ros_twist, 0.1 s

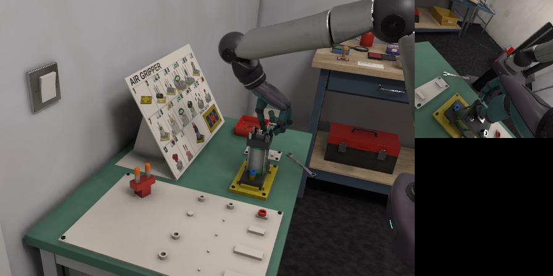R 471 -61 149, 0 0 -100, -97 -25 0, 15, tips 16 31 124, 24 61 125, 6 62 125, -10 40 65, -22 39 59. Base. Camera 344 881 588, 27 -85 -46, -94 -33 6

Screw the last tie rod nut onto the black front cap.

twist: {linear: {x: 0.000, y: 0.000, z: 0.000}, angular: {x: 0.00, y: 0.00, z: 0.00}}
gripper: {position: 0.014}
thumb: {thumb_x: 0.000, thumb_y: 0.010, thumb_z: 0.009}
index: {index_x: 0.000, index_y: 0.000, index_z: 0.000}
middle: {middle_x: 0.000, middle_y: 0.000, middle_z: 0.000}
ring: {ring_x: 0.000, ring_y: 0.000, ring_z: 0.000}
little: {little_x: 0.000, little_y: 0.000, little_z: 0.000}
cmd_vel: {linear: {x: 0.000, y: 0.000}, angular: {z: 0.00}}
